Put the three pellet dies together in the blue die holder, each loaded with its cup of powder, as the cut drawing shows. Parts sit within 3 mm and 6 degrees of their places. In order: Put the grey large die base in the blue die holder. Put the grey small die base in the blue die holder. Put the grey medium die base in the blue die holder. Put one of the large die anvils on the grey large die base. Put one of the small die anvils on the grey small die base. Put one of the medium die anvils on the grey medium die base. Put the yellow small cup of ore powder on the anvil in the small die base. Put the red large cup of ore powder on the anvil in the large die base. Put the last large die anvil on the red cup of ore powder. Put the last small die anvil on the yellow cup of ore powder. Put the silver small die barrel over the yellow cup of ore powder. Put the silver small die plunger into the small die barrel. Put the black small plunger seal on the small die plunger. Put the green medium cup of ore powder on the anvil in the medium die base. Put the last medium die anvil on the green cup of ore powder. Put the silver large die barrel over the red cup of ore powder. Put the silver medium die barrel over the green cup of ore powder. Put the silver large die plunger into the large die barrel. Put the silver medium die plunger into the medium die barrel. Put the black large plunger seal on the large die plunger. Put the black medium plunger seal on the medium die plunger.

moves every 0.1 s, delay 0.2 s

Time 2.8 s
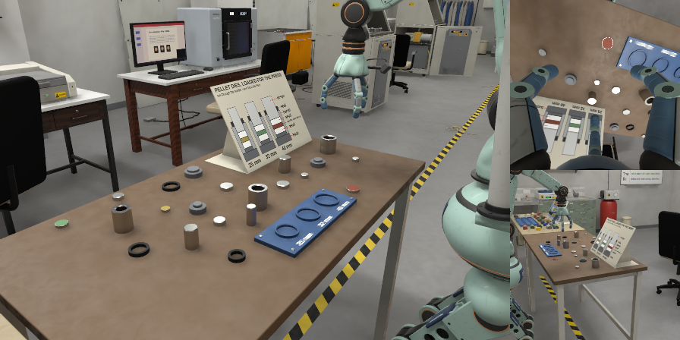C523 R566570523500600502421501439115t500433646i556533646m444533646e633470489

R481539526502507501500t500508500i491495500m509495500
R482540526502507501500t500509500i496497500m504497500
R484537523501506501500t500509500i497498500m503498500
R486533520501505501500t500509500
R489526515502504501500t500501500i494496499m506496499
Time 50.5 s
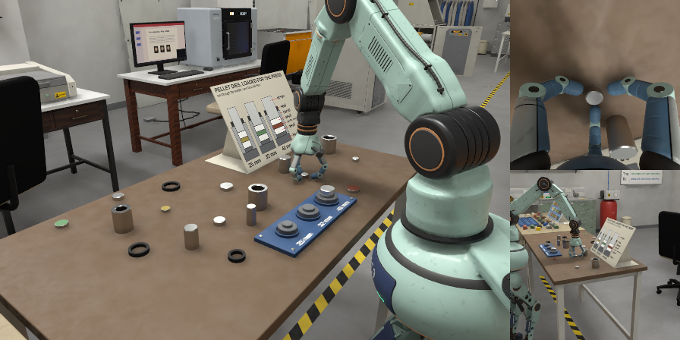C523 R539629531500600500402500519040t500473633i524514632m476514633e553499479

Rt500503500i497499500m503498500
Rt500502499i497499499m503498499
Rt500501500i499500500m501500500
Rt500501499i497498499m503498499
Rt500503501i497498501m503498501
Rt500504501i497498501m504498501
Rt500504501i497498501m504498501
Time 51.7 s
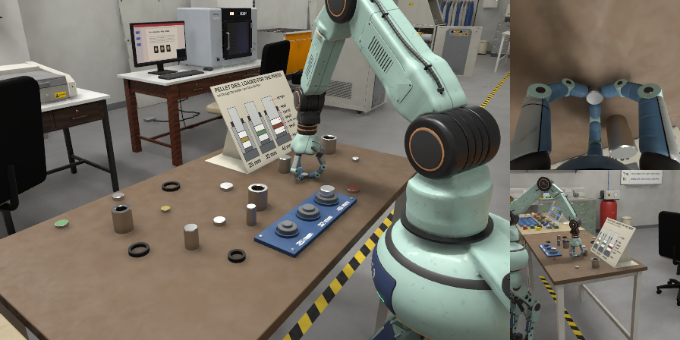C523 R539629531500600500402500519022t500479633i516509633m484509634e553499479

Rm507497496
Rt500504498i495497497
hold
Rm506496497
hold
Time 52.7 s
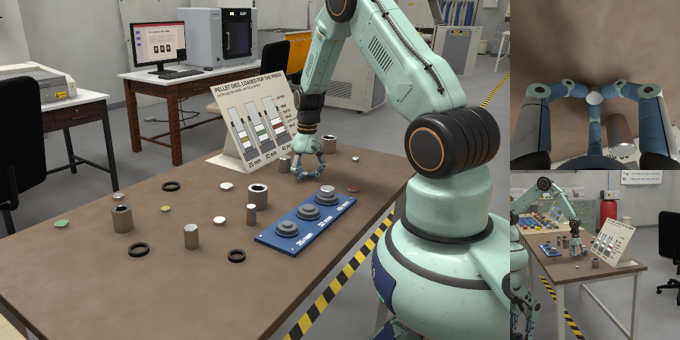C523 R539628531500600500402500519020t500481632i515508632m485509633e553499479

R492476473500501500500
R489477462
R487479456
R486481453t500505497i494497496m507496495
R486485452i493496496m507495495
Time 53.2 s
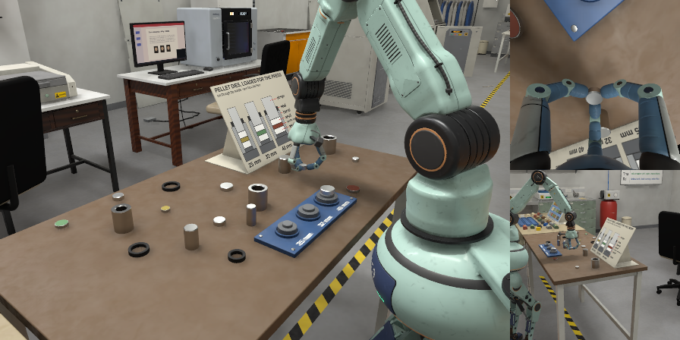C523 R535616518500600501402500519020t500481632i515508632m485509633e553488467

R486489451t500506497i492496495m508494494
R486494450
R486498449m508495495
R485500448
R485501449
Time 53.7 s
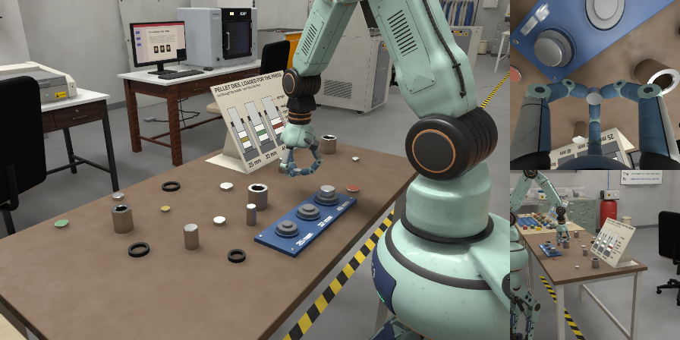C523 R528610494500600501402500519020t500481632i515509632m485508632e554478447

R486504450
R486508451
R487510455
R488511461
R491510470
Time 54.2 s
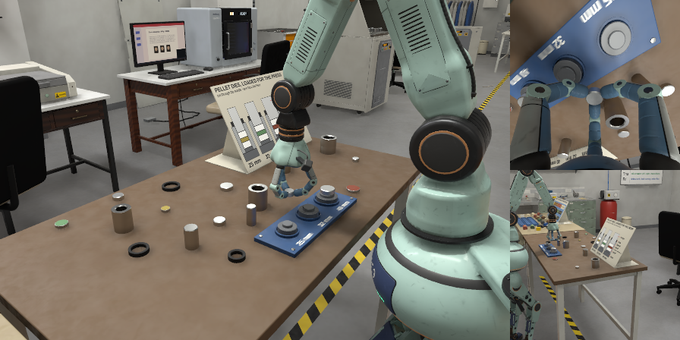C523 R519612463500600501402500519020t500481632i515509632m485508632e553475434

R494509479
R496505489
R498502497t500504498i495497497m506497497
hold
hold
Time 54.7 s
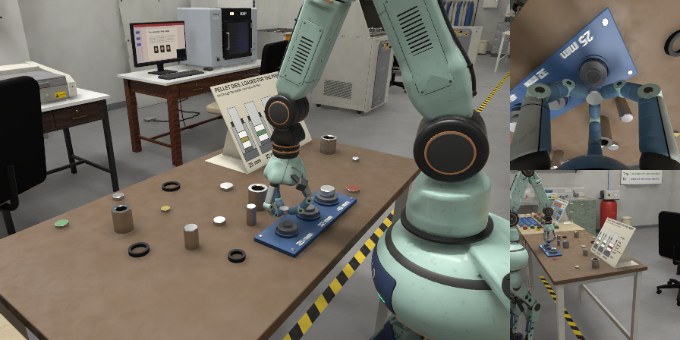C523 R516616451500600501402500519020t500481632i515509632m485508632e549476430

R503502493
R507505487
R506506489
R502506495
R501506499
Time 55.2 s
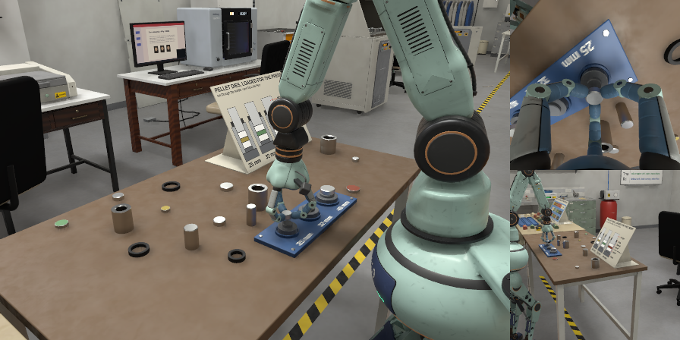C523 R517618448500600500402500519020t500481632i515509632m485508632e548476430

R500504500
R500502500
R500501500
R500501500
Rt500503499i496497498m504497498
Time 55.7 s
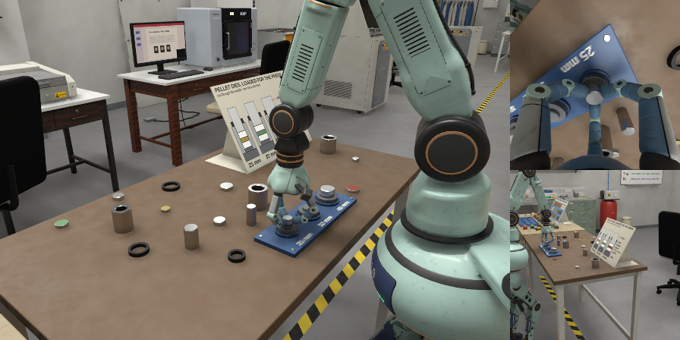C523 R518620447500600500402500519020t500481632i515509632m485508632e546477430

Rt500501499i499499499m502499499
Rt500499500i501501500m499501500
Rt500497500i503502500m497502500
Rt500495500i504502500m496502500
Rt500494500i506503500m493504500
Rt500497500i504503500m495503500
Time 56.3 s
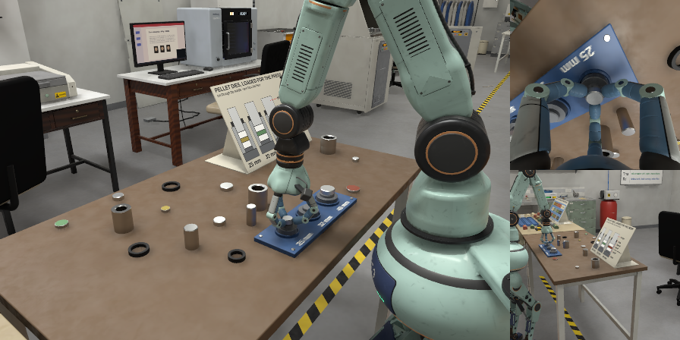C523 R518620447500600500402500519025t500478632i517510632m483510633e546477430

Ri502502500m497502500
hold
hold
R500493500
R499485500
R491480503500502500500
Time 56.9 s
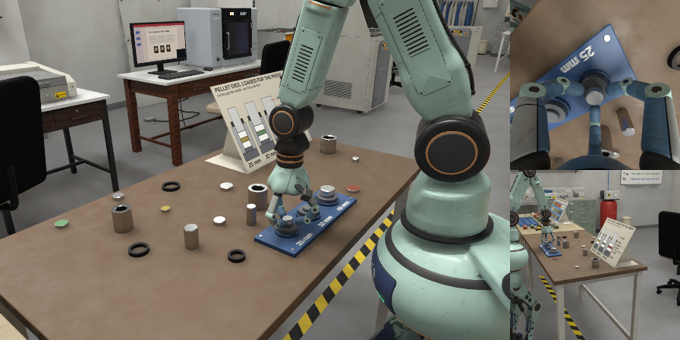C523 R518620447500600500402500519035t500474632i522513632m478513633e546477431

R480480507500504499500t500495500i505503500m495503500
R467486512500505499500
R458493515500507500500
R455498516500508500500
R455501516500508500500
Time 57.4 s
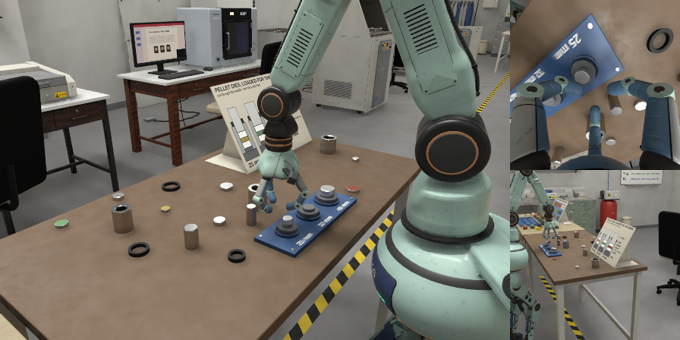C523 R509611450500600500403500524042t500471632i525515632m474515633e550475429

R455504516500508501500
R457508515500508501500
R467518512500506500500
R477526508500504501500
R485525505500502501500
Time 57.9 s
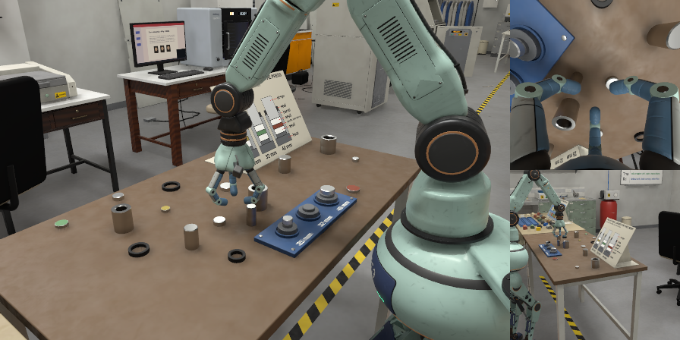C523 R485612459501600500408501539046t500469632i527516632m473516633e535484434

R491519503501501501500
R496510502
hold
R500500500
hold
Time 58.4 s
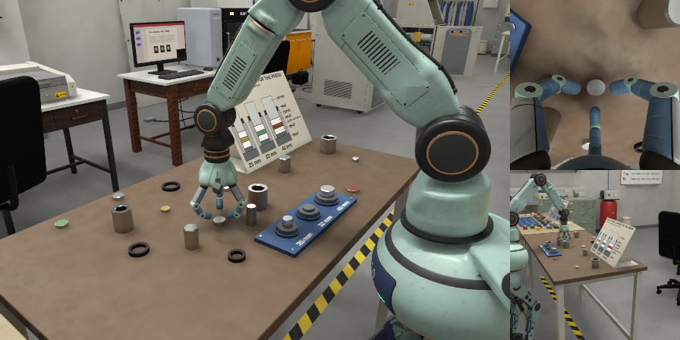C523 R477623462501600500410500543046t500469632i527516632m473516633e526493438

R500501500
R500506499500501500500
R500511499
R499512499
R499511500
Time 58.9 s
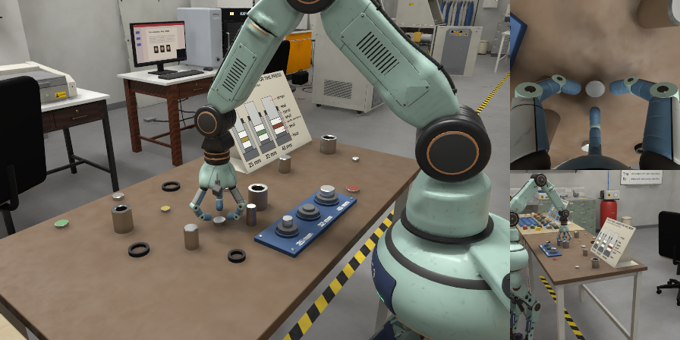C523 R477624462500600500410500544046t500469632i527516632m473516633e525493438

R500508500
R500505500
R500502500
hold
Rt500503500i497498500m503498500
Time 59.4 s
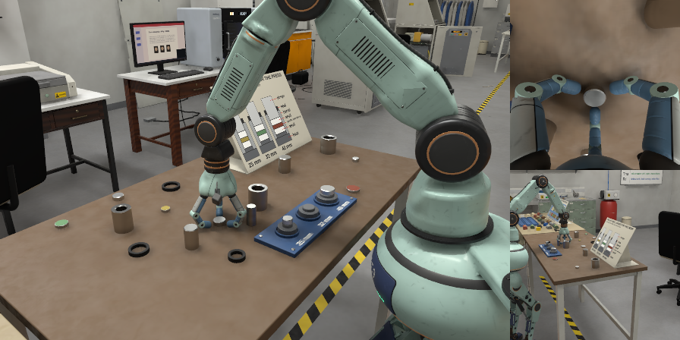C523 R477629461500600500410500544046t500469632i527516632m473516633e522497439

Rt500501500i497498499m503498499
Rt500504498i493496497m508496497
Rt500507497i490494495m510494495
Rt500505499i494497498m506497498
Rt500503502i499499503m501499503
Rt500498502i502501503m498501503
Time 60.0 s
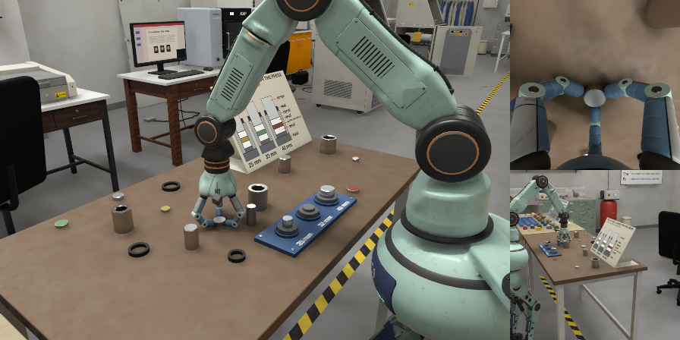C523 R477629461500600500410500544032t500474631i520512630m480512630e522497439

Rt500501499i498499499m502499499
Rt500504497i494496496m506496496
Rt500507497i491495495m509495495
Ri492496497
R500500500m507496497
hold
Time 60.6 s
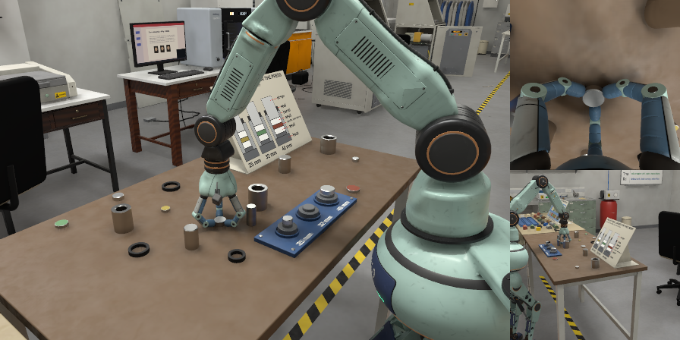C523 R477629461500600500410500544027t500476631i518510630m482510630e522497439

hold
R500495500i494495496
R501488500
R504479501
R509472502499500500500
